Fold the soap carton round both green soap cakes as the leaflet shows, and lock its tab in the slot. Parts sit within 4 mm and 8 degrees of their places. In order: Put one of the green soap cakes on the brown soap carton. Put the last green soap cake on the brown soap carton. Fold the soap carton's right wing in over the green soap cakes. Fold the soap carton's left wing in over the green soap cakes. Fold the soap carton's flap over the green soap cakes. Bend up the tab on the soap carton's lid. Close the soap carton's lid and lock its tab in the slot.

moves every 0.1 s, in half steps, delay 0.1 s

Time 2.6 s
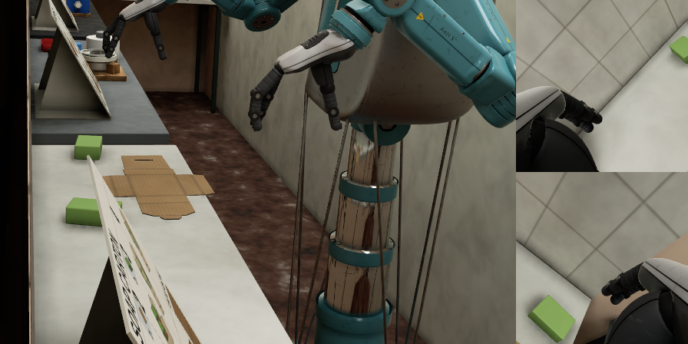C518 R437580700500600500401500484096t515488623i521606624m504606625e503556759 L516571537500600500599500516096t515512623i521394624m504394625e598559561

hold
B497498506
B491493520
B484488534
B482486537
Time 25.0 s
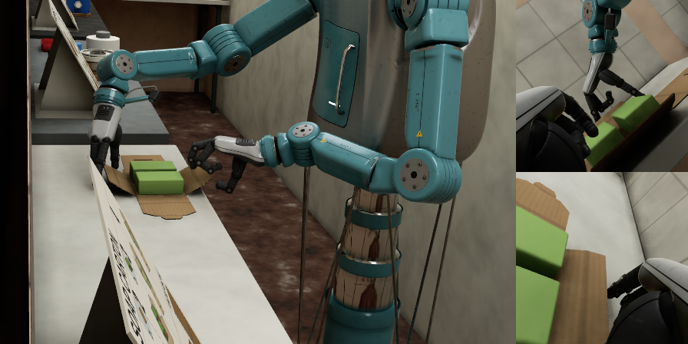C518 R430633650500600500483500401072t515488623i516605624m506544574e486578718 L480631645442581510581558501033t516486610i515420610m506457575e579604587

R508496501500498500500 L483490494500494500500
R512492502 L469480491500488500500
R513486505500498500500 L471478492499486497500
R515480505 L483482494499488497500
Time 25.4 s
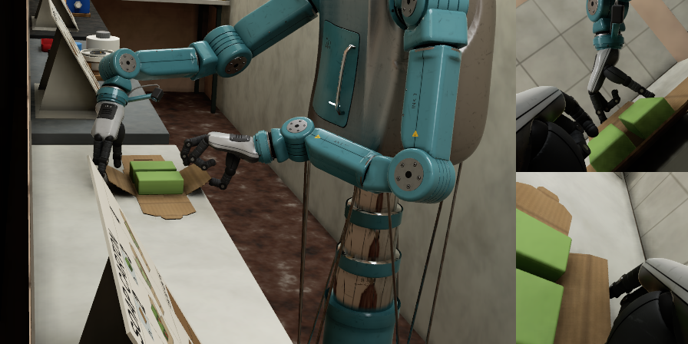C518 R432632650500600500484500401072t515488623i516605624m506544574e486579720 L476628643442581507581558506033t516486610i515420610m506457575e577605589

R519472505 L488480493500488500500
R525468507 L486478493500488500500
R529472508 L482480491501484498500
R529478508 L480482491501480498500t499500500
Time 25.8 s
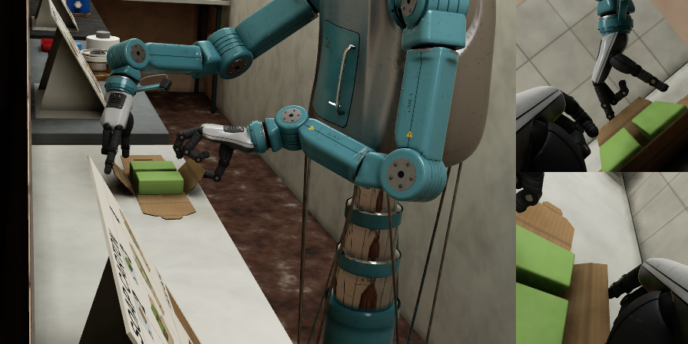C518 R436626652500600500484500401072t515488623i516605624m506544574e487580725 L473624642442582501581557513033t516487610i515420610m506457575e574606593

R529484508 L476484489501478496500e474506531
R531486509 L474484489500478494500
R533490510 L471486487502486488500t500500499
R533496510 L468490488504494484500
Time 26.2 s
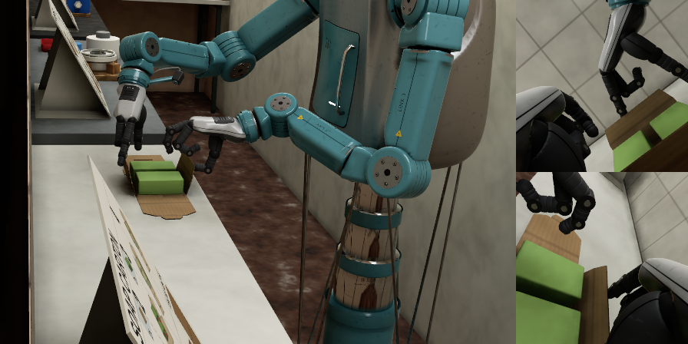C518 R442623654500600500484500401072t515488623i515606624m506544574e489583731 L468621639446584494580554526034t515487610i515420610m506457575e569607599

R521498506 L479494492
hold
hold
hold
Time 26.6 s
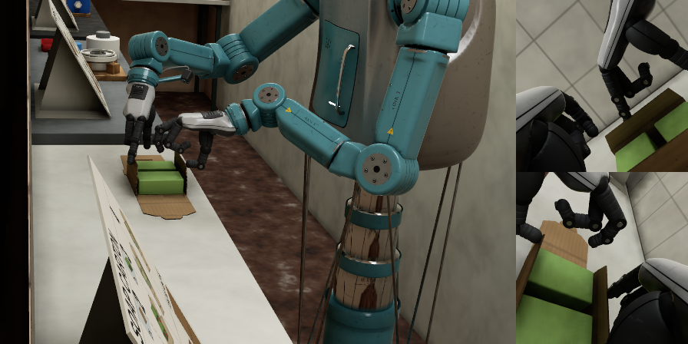C518 R446622655500600500484500401072t515488623i515606624m506544574e491585734 L465620638451587494583548528034t515487609i515420610m506457575e564607601

R508500501 L492502499501500496500
R516500504i499500500 L486504497503500491500
R521502506 L479510494504500482500
R523504506 L475516493506502477500t501499501
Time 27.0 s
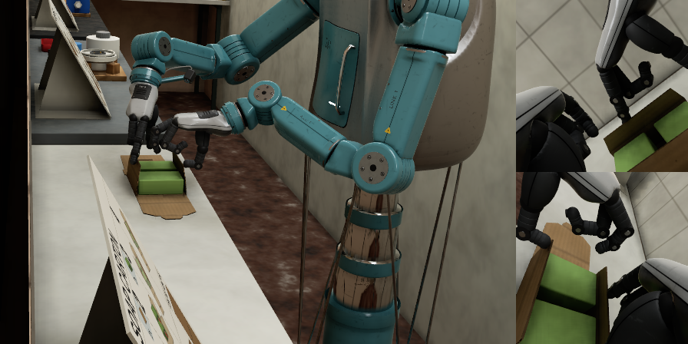C518 R448622655500600500484500401072t515488623i514606623m506544574e491585735 L463621637455589496585544529034t515487609i515420610m506457575e562606601

R521512506i501499500 L475518493508504473500
R516518504i503499501 L479522492508504473500
R508518503i504498501 L489522496506502477500e469488493
R498514499 L498520499507502481500t500499500e472488488
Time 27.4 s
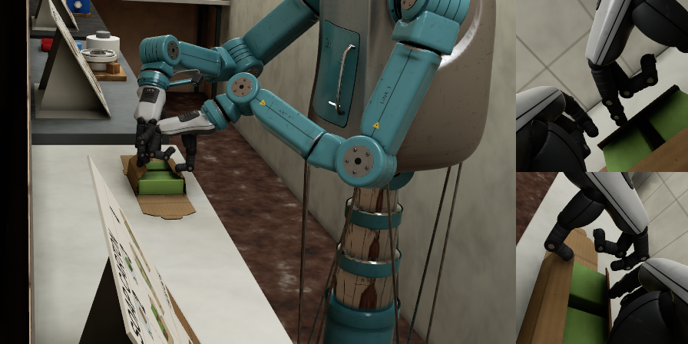C518 R451624656500600500484500401073t515488623i513607623m506544574e494587737 L459625636473596501592526528034t516487609i515420610m506457575e554604602

R494514498i503497501 L502516501508502479500e472486483
R494512498 L500514500506502477500e469486491
L498516499507502475500t500502501e470486500
L496516501506502477500
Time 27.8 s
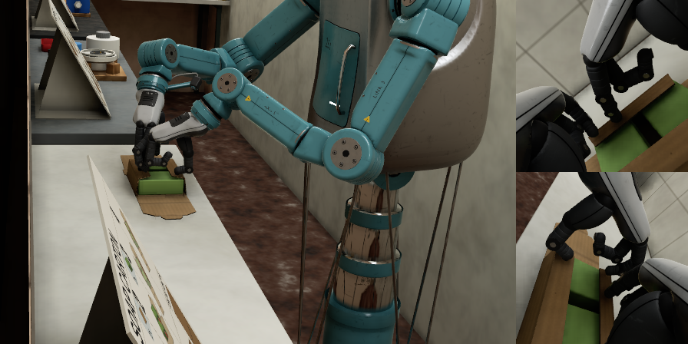C518 R451626656500600499484499401071t515488623i517605624m506544574e494588737 L460628637488599506596509528031t516484609i515420610m506457575e548601600

R497492501 L498510499504502484500t499503501
R499476504t500502501i499490503
R492470516497502501500t500508501i498485502 L500506500t499503501
R486474533496504501500t500511501i499484496
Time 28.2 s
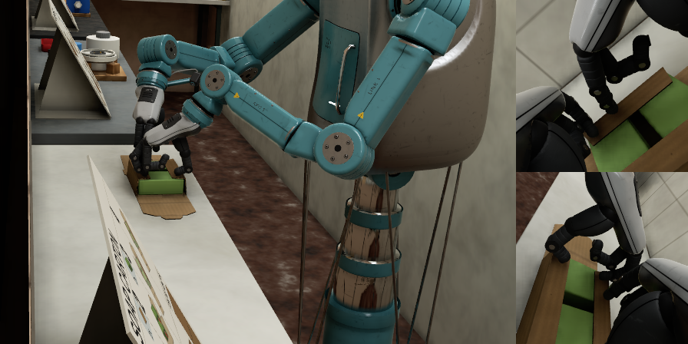C518 R451623656500600500484500401067t515489624i516599625m506544574e493587737 L460629637498600508596500527032t516486609i515420610m506457575e544600601

R477480558496504501500t500512500i500490493 Lt499503501
R471486579496504501500t500510497i500492486
R468500593496504501500t500511490i501490486
R471516598496504501500t500513483i501490490 Li500499501
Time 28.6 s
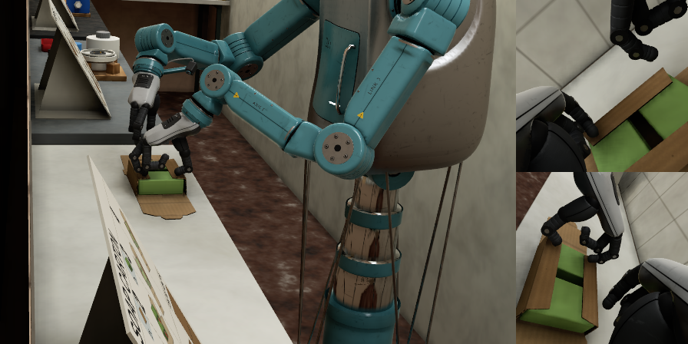C518 R446619670499600496481496402043t516505623i516581614m506544574e494586746 L459629637498600508596500527033t515487609i515420610m506457575e544599601

R473532597496504501500t500510486i500497496
R478546590496504501500t501510491i500497499
R484554569496504501500t500503497i500497500 Lt500502500
R488556545497504501500t500504499 Li500498500
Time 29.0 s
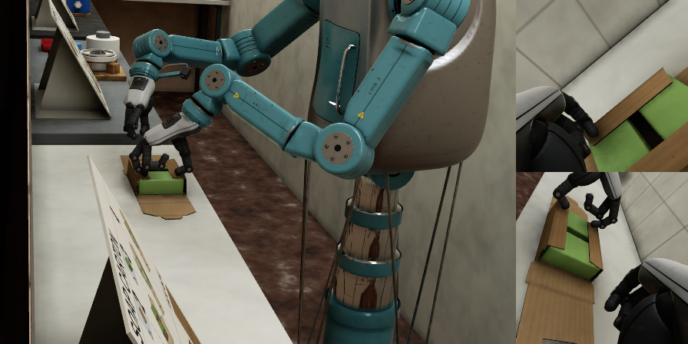C518 R441627689498600493478492403025t516519607i516574608m506544574e499585759 L459629637498600508596500527034t515487609i515420610m506457575e544599601

R494548523497504501500i500497499 Lt501502500
R498534512496504501500t500501500i500499500
R499518504i500498500 Li500499501
Rt501504499i501494498m500500497 Lt502501501
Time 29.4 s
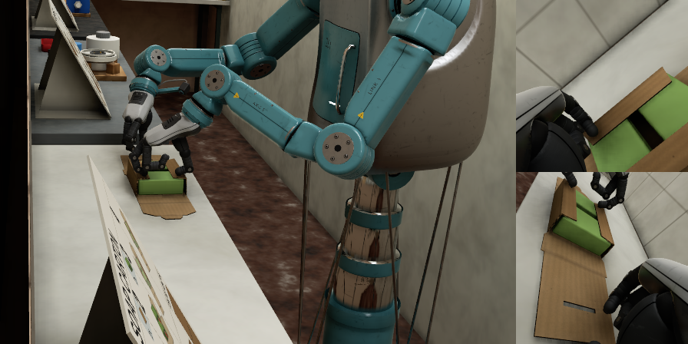C518 R439635694498599490476489404021t516521606i517571607m506544574e503587761 L459629637498600508596500527035t516488609i515419610m506457575e544600601

Rt501501500i500501500m500500501
Rm500500501 Lt502500501
Li499499501
R500504500 Lt502500501
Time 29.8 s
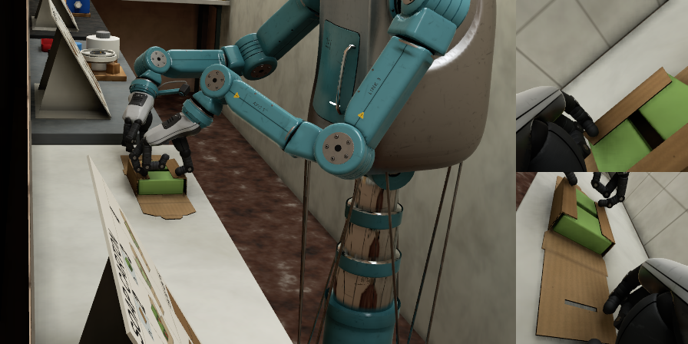C518 R439636694498599490476489404020t517522606i517571607m506544574e503587761 L460629637498600508596500527035t516488609i516419610m506457575e544599601

R500510500
R498512499 L498506499
R498512499
R498510499 Lt501500500
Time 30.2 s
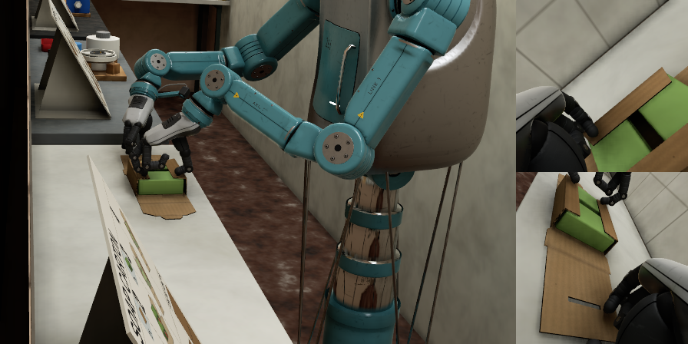C518 R439637694498599490476489404021t517522606i517572607m506544574e503588760 L459629637498600508596500527034t517487610i515420611m506457575e544599601

R500512500 Lt501500500
R499506496
R500506494
R502504490
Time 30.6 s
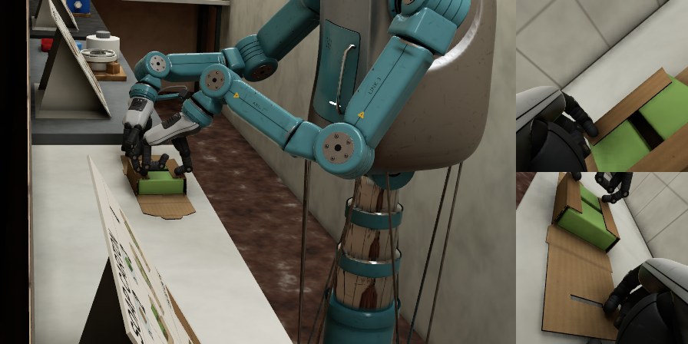C518 R439638693498599490476490404021t517522606i517572607m506544574e503588760 L459629637498600508596500527034t517487609i515420611m506457575e544599601

R504502489 Lt501500500
R503492491t500499501
R503480492
R502462490
